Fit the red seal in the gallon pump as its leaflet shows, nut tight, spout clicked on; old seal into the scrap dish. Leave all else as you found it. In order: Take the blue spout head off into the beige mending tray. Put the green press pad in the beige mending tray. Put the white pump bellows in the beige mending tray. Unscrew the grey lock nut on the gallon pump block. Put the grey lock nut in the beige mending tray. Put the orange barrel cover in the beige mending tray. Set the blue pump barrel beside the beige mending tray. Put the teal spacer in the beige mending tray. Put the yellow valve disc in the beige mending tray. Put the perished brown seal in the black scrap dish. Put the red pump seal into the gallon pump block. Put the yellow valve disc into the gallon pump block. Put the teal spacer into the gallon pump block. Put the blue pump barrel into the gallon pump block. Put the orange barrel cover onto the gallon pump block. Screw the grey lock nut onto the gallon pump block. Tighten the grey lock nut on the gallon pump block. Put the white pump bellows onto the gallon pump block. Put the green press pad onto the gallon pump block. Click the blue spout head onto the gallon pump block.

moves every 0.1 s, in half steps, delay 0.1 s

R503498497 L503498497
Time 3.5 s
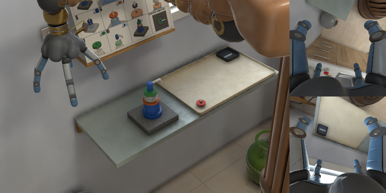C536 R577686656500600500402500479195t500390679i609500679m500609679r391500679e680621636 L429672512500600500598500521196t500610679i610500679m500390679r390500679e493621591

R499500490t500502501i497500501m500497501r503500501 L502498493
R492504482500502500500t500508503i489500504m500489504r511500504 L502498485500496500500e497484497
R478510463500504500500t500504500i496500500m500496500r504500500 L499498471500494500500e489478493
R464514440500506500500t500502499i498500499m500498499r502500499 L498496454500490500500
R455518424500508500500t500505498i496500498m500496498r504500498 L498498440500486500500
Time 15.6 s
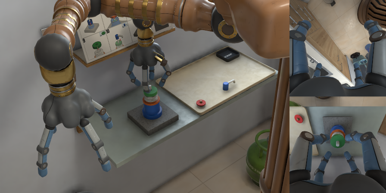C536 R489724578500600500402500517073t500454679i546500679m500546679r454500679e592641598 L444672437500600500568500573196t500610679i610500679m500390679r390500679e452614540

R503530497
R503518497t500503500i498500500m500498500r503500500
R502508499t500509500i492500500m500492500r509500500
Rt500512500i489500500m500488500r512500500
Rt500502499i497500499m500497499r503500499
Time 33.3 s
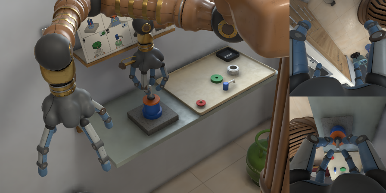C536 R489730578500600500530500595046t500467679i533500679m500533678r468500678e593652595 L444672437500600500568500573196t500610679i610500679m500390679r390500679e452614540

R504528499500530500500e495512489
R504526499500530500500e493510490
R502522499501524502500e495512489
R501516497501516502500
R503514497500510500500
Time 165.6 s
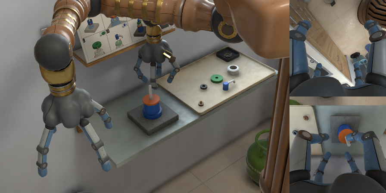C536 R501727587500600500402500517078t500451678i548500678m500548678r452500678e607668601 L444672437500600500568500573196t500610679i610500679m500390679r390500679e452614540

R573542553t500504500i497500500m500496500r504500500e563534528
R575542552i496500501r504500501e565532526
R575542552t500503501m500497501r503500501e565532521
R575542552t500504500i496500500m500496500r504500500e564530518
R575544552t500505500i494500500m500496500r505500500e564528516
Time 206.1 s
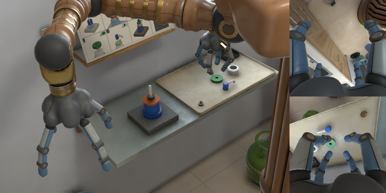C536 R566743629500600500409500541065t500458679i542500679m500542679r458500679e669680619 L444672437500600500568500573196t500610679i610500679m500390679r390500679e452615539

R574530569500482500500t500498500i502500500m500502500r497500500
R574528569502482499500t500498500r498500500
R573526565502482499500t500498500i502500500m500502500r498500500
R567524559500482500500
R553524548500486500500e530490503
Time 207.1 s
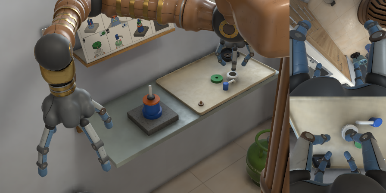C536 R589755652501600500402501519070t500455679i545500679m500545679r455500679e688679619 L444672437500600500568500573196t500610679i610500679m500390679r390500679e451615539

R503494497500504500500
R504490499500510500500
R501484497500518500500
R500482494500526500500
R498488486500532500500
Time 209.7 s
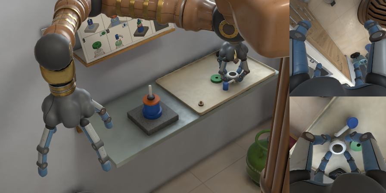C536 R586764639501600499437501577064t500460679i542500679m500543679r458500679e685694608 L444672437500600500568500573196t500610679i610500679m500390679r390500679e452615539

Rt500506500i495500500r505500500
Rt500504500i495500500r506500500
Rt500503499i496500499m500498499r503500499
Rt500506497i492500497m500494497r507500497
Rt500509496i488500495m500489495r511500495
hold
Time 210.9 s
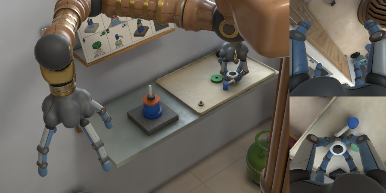C536 R586762639501600500436501577048t500467679i534500679m500535678r466500678e686692610 L444672437500600500568500573196t500610679i610500679m500390679r390500679e452615539

R499418496500490500500
R486410490500488500500e486462529
R470418478500486500500e470460532
R448436466500486500500e448470527
R427456454498488501500e427478521
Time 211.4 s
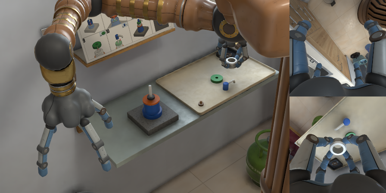C536 R581740635500600500428500569048t500467679i534500679m500535678r466500678e680684616 L444672437500600500568500573196t500610679i610500679m500390679r390500679e452615539

R419466448498488501500e422462526
R418470446500488500500e421448529
R419470448500488500500e418458519
R419470448500488500500e414472506
R421470447501486502500e414478500
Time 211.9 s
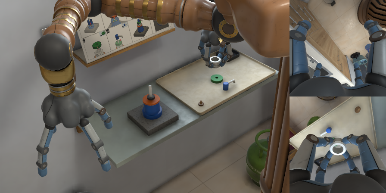C536 R558731621502600500420501560048t500467679i534500679m500535678r466500678e658673621 L444672437500600500568500573196t500610679i610500679m500390679r390500679e452615539

R421470447501486502500e415478495
R418470446499488503500e413476489
R418470446499488503500e412472486
R419470448501488502500i489499495m501490496e411472482
R419470448501488502500e411470477
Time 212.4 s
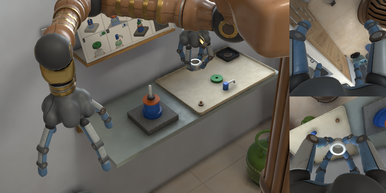C536 R534724606501600500413501550048t500467679i534500679m500535678r466500678e634666618 L444672437500600500568500573196t500610679i610500679m500390679r390500679e452615539

R418470446501488502500e412468473
R418468446501488502500e413466469
R420470445501486502500e413468462
R420468445501486502500e415464457
R420470445501488502500e416462451
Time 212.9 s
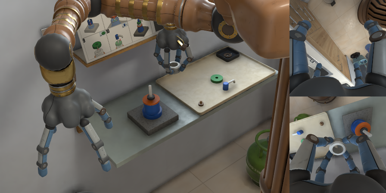C536 R511716592502600500408502539048t500467679i533500678m500535678r466500678e610656609 L444672437500600500568500573196t500610679i610500679m500390679r390500679e452614539

R423472447501488502500e419464448
R431482452501488502500e429470447
R441498460501488504500
R463530474501488504500
R486564488501488502500
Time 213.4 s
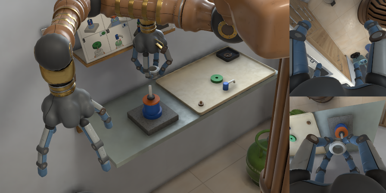C536 R491712579501600500404501528048t500467679i533500678m500535678r466500678e593651595 L444672437500600500568500573196t500610679i610500679m500390679r390500679e452614540

R499580496501490502500
R504578499501490502500
R504560499501492502500e498522488
R502538499501496502500e498510492
R502516499e498504492
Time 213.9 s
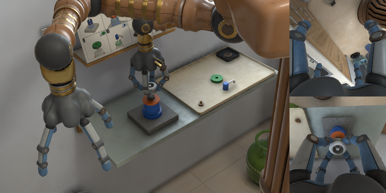C536 R490730578502600500402502519048t500467679i533500678m500535678r466500678e593657592 L444672438500600500569500573196t500610679i610500679m500390679r390500679e452614540

hold
hold
R504498499
hold
R504502499
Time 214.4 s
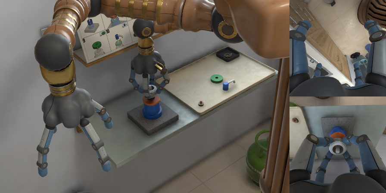C536 R489733578501600500402501519048t500467679i533500678m500535678r466500678e593658592 L444672437500600500568500573196t500610679i610500679m500390679r390500679e452614540

R506506498
R506510498
R503512497
R503516497
R503518497
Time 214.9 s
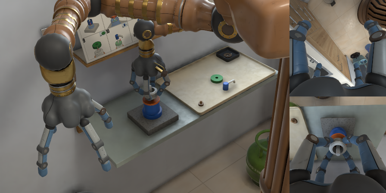C536 R490736578501600500402501519048t500467679i533500678m500535678r466500678e593660591 L444672437500600500568500573196t500610679i610500679m500390679r390500679e452614540

R504512499
hold
hold
hold
R501496497t500504498i495499498m500495498r505500498
Rt500501500i499500500m500499500r501500500
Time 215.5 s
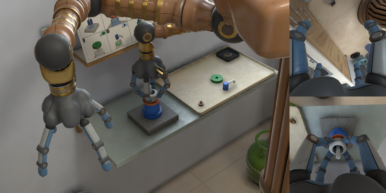C536 R490738578501600500402501519048t500467679i534500678m500535678r466500678e593661591 L444672437500600500568500573196t500610679i610500679m500390679r390500679e452614540

Rt500499500i501500500m500501500r499500500
Rt500498500i501500500m500501500r498500500
Rt500498500i502500500m500502500r498500500
Rt500497500i503500500m500503500r497500500
Rt500491500i508500500m500509500r492500500
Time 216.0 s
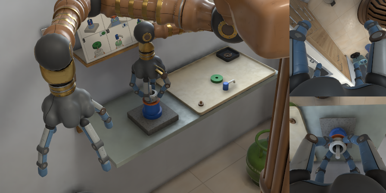C536 R490738578501600500402501519054t500464679i536500679m500537679r463500679e593661591 L444672437500600500568500573196t500610679i610500679m500390679r390500679e452614540

Rt500491500i508500500
Rm500505500
Ri503500500
R504494499r499500500
R504484499i501500500
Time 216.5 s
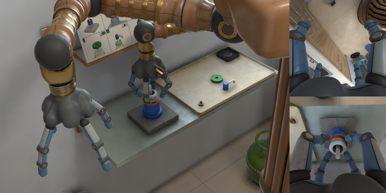C536 R490738578501600500402501519071t500455679i544500679m500545679r456500679e593661591 L444672437500600500568500573196t500610679i610500679m500390679r390500679e452614540

R504468499
R503442497
R508422500e496464514
R526430515e513470527
R546454532e531488539
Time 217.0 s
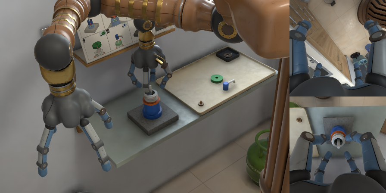C536 R492723579501600500402501519071t500455679i545500679m500545679r455500679e595655597 L444672437500600500568500573196t500610679i610500679m500390679r390500679e452614540

R563484547e550506545
R575508558e562520545
R578524562e568526542
R577534558e568528537
R574536556e566528532
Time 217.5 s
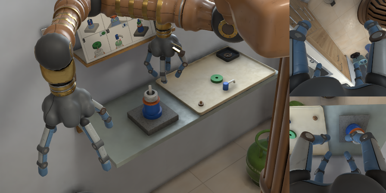C536 R511725595500600500402500519071t500455679i545500679m500545679r455500679e615661610 L444672438500600500568500573196t500610679i610500679m500390679r390500679e452614540

R574538555i501500500m500501500r499500500e567528527
R574540556e567526525
R576540556e567526521
R576538556e566524517
R574538556e565520515
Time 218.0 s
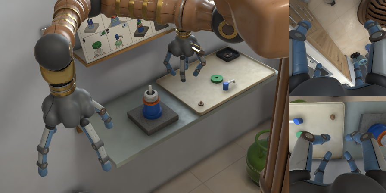C536 R531736611500600500402500519072t500455679i546500679m500546679r454500679e636669618 L444672437500600500568500573196t500610679i610500679m500390679r390500679e452614539

R574540555e564520511
R576540554e566520509
R576540554e565518507
R574540556e563516506
R574538556e559514502
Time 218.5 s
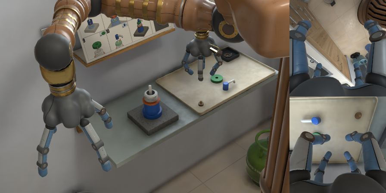C536 R551748627501600500402501519072t500455679i546500679m500546679r454500679e656674621 L444672437500600500568500573196t500610679i610500679m500390679r390500679e452615539

R574538555t500499500e558514499
R567534548e550512499
R556530539e539508498
R535526525
R516522510
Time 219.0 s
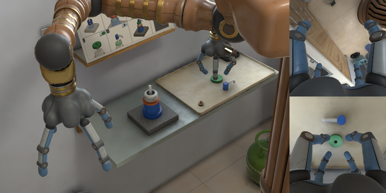C536 R567758640501600500402501519072t500454679i546500679m500546679r454500679e669678620 L444671437500600500568500573196t500610679i610500679m500390679r390500679e452614539

R504514501
R502502499
hold
hold
R504504499
R501510497
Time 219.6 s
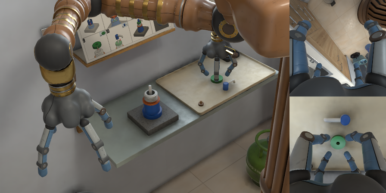C536 R567760640501600500402501519072t500454679i546500679m500546679r454500679e669678620 L444672437500600500568500573196t500610679i610500679m500390679r390500679e452614539

R501514497
R502518499
R502518499
R502514499t500504500i497500500m500498500r503500500
R502508499t500509500i491500500m500492500r509500500
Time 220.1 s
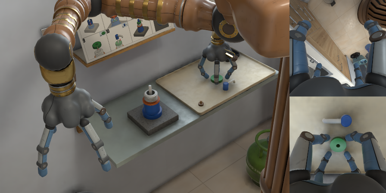C536 R567765640501600500402501519072t500454679i546500679m500546679r454500679e668681618 L444672437500600500568500573196t500610679i610500679m500390679r390500679e452615539

R503504497t500511500i488500500m500488500r511500500
Rt500503499i496500499m500496499r504500499
Rt500506498i491500497m500491497r509500497
Rt500509496i487500495m500488495r513500495
Ri488500496
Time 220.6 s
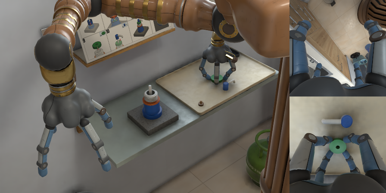C536 R567766640501600500402501519052t500464678i536500678m500536678r464500678e668681618 L444672437500600500568500573196t500610679i610500679m500390679r390500679e452615539

R501496497r511500496
R499486496
R494472494
R476462478
R455456462e459480509
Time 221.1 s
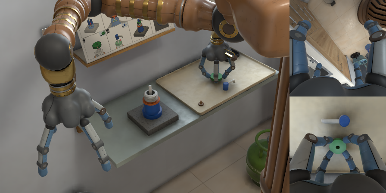C536 R566762639501600500402501519051t500465678i535500678m500536678r465500678e668680619 L444672437500600500568500573196t500610679i610500679m500390679r390500679e451615539

R441450451e444476509
R433446446e437478505
R432444442
R433442446
R435444445
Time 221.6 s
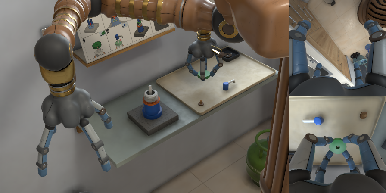C536 R548748625501600500402501519051t500465678i535500678m500536678r465500678e654675620 L444672437500600500568500573196t500610679i610500679m500390679r390500679e452615539

R434446443e427472494
R435446445e426468492
R435444445e425470488
R434444443e424472484
R432446444e423470480
